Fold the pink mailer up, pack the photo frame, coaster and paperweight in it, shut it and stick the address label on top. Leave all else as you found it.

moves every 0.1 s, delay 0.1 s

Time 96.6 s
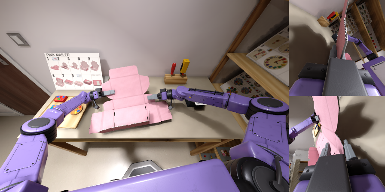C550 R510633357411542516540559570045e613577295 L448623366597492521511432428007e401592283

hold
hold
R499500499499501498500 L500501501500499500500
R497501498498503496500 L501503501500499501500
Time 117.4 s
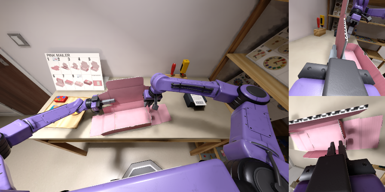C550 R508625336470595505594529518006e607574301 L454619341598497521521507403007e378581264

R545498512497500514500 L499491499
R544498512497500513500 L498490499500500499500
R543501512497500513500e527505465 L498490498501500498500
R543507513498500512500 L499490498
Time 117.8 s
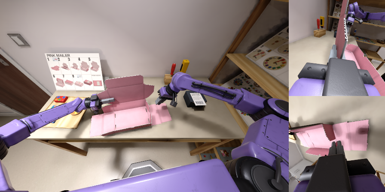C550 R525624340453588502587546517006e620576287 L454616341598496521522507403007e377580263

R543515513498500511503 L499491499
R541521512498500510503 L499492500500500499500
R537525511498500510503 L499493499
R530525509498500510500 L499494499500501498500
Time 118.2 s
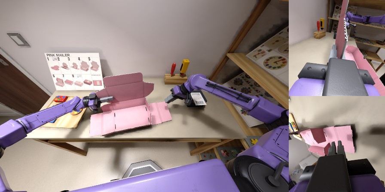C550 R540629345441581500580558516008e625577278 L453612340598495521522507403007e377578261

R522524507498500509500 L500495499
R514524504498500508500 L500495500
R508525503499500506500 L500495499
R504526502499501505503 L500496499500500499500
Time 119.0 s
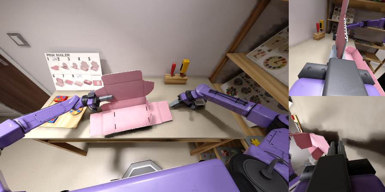C550 R549645348429570497569571514011e625581278 L453609340598493520521506402007e376578261

hold
hold
hold
hold
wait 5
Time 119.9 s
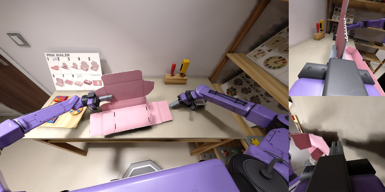C550 R549645348429570497569571513004e625581278 L453609340598493520521506402007e376578261

hold
R499501499
R498502499
R497503499
R496503499
R496503499
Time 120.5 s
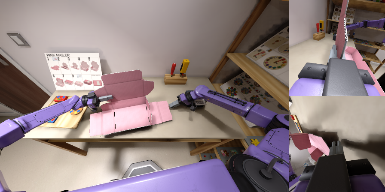C550 R548646348429570497569571514004e625581279 L453609340598493520521506402007e376578261

R495503499501500499500
R495502499
R494501499
R493501499e498505501
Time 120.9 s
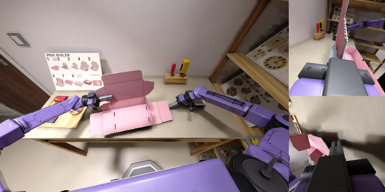C550 R546647348429571498570570514004e624581279 L453609340598493520521506402007e376578261

R491501500
R490501500
R489500501
R491499500 L500501500
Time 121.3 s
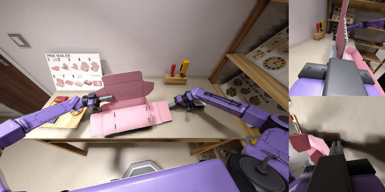C550 R543649348429571498570570514004e623584280 L453610340598493520521506402007e376578261

R494498499 L500501500
R497497498 L499504500500499500500
R498496497 L500506500
R499494496 L500509501500499500500
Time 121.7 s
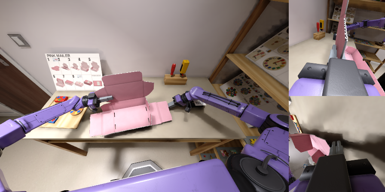C550 R541648347429571498570570514003e623584280 L453611340598494521522506403007e376578261

R499492496 L500510502
R498492497 L500510503500499500500
R497493498 L501510503
R496493499 L501511503500499501500
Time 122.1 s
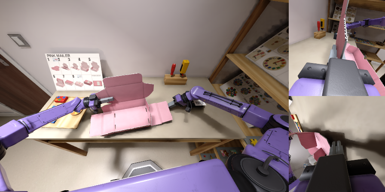C550 R541645346429571498570570514003e624583279 L453615341597494522522506403007e378580263

R495493498 L502512502
R494492498 L501511501500500501500
R493492497 L501509500500500501500
R493491498 L500507500
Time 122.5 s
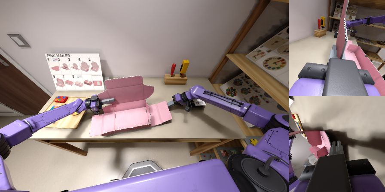C550 R539643345429571498570570514003e624582279 L453619341597495522522506403007e379582264

R493490498 L501504500500500501500
R493489499 L500502500
R493489499
R493489499
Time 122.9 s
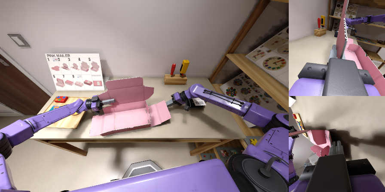C550 R536639345429571498570570514003e624581280 L453620341597495522522505403007e379582264

R494488500
R494489500
R494489500
R493490499
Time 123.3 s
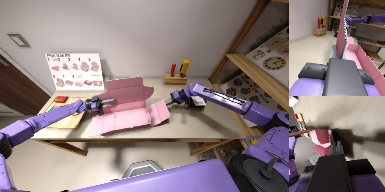C550 R534635345429571498570570514003e624580280 L453620341597495522522505403007e379582264

R493491499
R493492499
R493493499
R493493500
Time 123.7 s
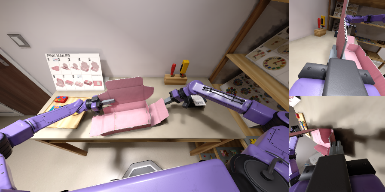C550 R531632344429571498570570514003e623580281 L453620341597495522522505403007e379582264

R494493500
R494494500
R495496499
hold
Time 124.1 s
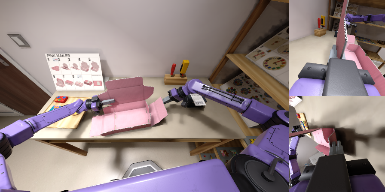C550 R529630344429571498570570514003e623580282 L453620341597496522522505403007e379582264

hold
R499499500
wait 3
R498498499e500505500 Le498503498
R496495499 L500501500
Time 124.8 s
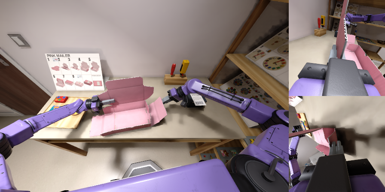C550 R529629344429571498570570514003e623580282 L453620341597496522522505403007e379582264

R494493499
R493491500 L500501500
R493492500
R492492500 L501502499
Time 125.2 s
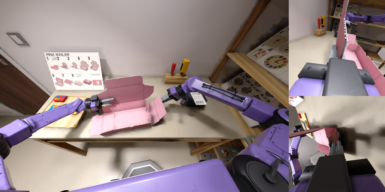C550 R527625344429571498570570514003e622578283 L453618341597495522523505403007e379581264

R492492499
R491492499
R489492498 L500501499500500501500
R487493498
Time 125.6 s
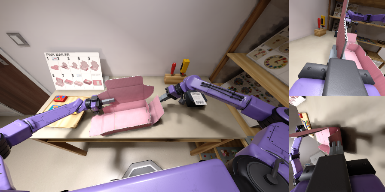C550 R524622344429571498570570514003e621578285 L453619341597495522523506403007e378581264

R486493498
R487493498500500501504
R487494497
R486496496500500500505
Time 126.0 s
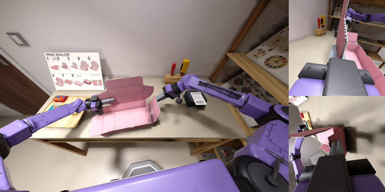C550 R519620343429571498570570514005e620577287 L454619341597495522523506403007e378581264

R485497496
R484498497500500500506
R483499497
R483500496500500500507
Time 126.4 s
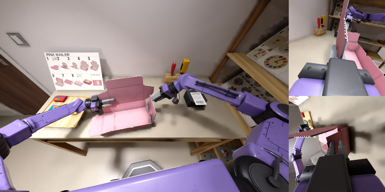C550 R513619342429571498570570514016e618577290 L454619341597496522522506403007e378581264

R485501495e494503507
R487502495500499499510
R488505496500500499500
R488507497501500498509
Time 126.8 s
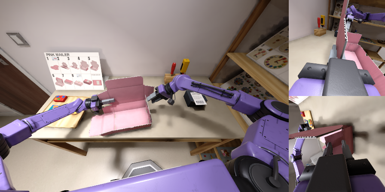C550 R508619340430571497570570514032e615578293 L454618341597496522522506403007e378581264

R488509497500500498500
R489510498501500497505
R490510499500500497500 L499501501
R492510499501500497505
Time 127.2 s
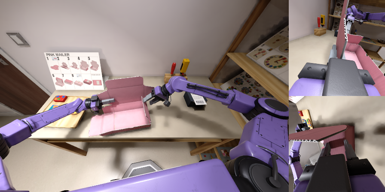C550 R503622340432573498572568515047e613578296 L454618341597497522522506403007e378581264

R494509499501500497500
R495509498501500497503
R495508498500500497500
R495507498
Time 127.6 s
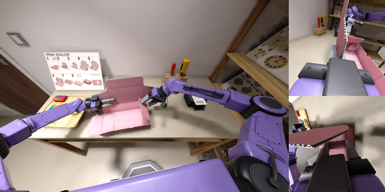C550 R501625339434575499574565515055e611578298 L454619341597497522522506403007e378581264

hold
R499503500500500499500
hold
hold
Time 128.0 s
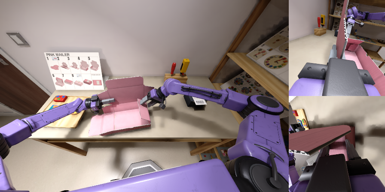C550 R500626339435576498575565515055e610578298 L454619341597497522522506403007e378581264

hold
R500501501501500499503
R500502502501501499509e501504499
R500503503502502499500
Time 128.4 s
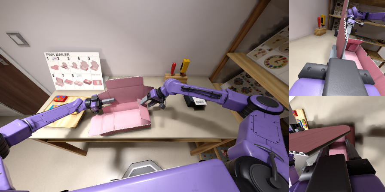C550 R500627339435576499575564515064e610578298 L453619341597497522522506403007e378581264

R500504503502502500506
R499504504502502500500
R499504504502502499506
R499505504502502499500
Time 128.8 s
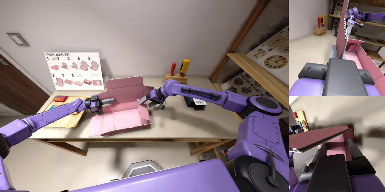C550 R500628340435576502576564515076e610579298 L453619341597497522522506403007e378581264

R499505502502502499500
R499505501502502498500
R499506499502502497500 L500500499
R498507498502501497500
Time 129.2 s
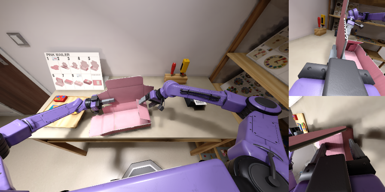C550 R500629341437577505577562515076e610579298 L453619341597497522522506403007e378581264

R497508496502501497505 L500501499
R497508495502501496500 L500501498
R497507496502501496496 L501500498
R498508497502501495500 L501500497
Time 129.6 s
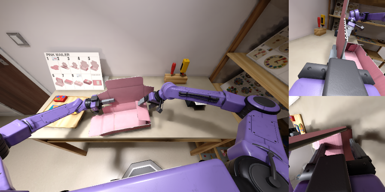C550 R499632339440579508580559515081e609579299 L453619341597497522522506403007e378581263

R498509498502501494495 L501500497501500500500
R500510498502501493500 L501500497
R500510499502500493500 L501500497
R500509499502500493500 L502500497
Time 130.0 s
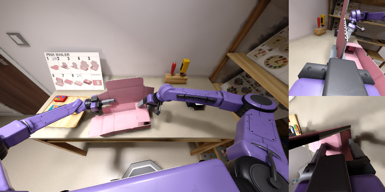C550 R499635338446583511584553515076e607578301 L454619340597497523523507403007e378580263

R500508499502500493493 L502499497
R501508499502500492500 L502500497
R501508499502500492496 L501500497
R502508498502500491500 L502500497501500500500
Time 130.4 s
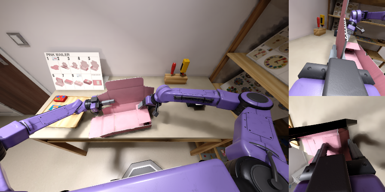C550 R499638338453587513588545516066e604577303 L454619339597497522523507403007e377580262

R502508498501500491496e490500507 L501500497
R502510499501500491500
R503511501501500492494 L500500499
R503512501501500492500
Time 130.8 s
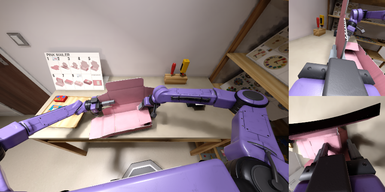C550 R499639338460591515591537517061e601577306 L454619338597496523523507403007e377581262

R505513501501500491493 L500500500
R505514501501500491500
R505515501501500491500 L500500501500500500500
R505516501501500491493 L500500501
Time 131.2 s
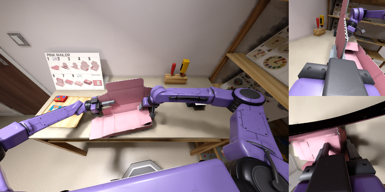C550 R499640338466593516593532517057e600576307 L454619338597496523523508403007e377581262

R505516502501500490490
R505517502500500490500
R505518502500500491500
hold
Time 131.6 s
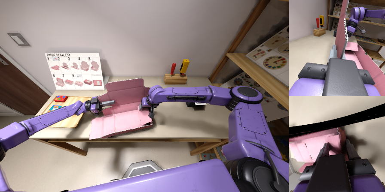C550 R499640338471594517595526518054e597575309 L454619338597496523523508403007e377581262

hold
hold
hold
R504518501500500495500
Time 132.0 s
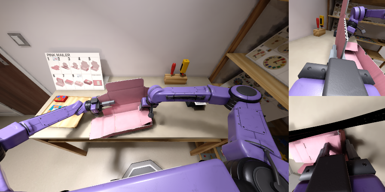C549 R499640338472595517595525518053e597574309 L454619338597496523523508403007e377581262

hold
R504517501
hold
hold
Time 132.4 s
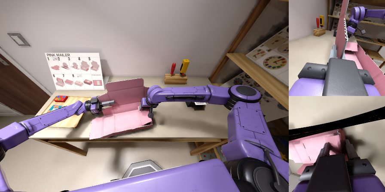C550 R500640338473595517595524518052e597574309 L454619338597496523523508403007e377581262

hold
hold
hold
hold
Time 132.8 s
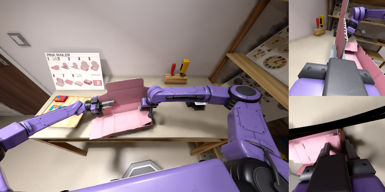C550 R500641338473595517596524518051e596575309 L454619338597496523523508403007e377581262

hold
hold
hold
hold
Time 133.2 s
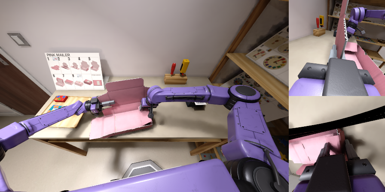C550 R500641338474595517596523517051e596575309 L454619338597496522523508403007e377581262

hold
hold
hold
hold
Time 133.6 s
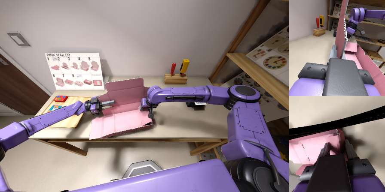C550 R500641338474595517596523517050e596575309 L454619338597496522523507403007e377581262

hold
hold
hold
hold
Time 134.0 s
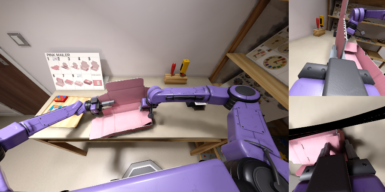C550 R500642338474595517596523517050e596575309 L454619338597496522523507403007e377581262

hold
hold
hold
hold
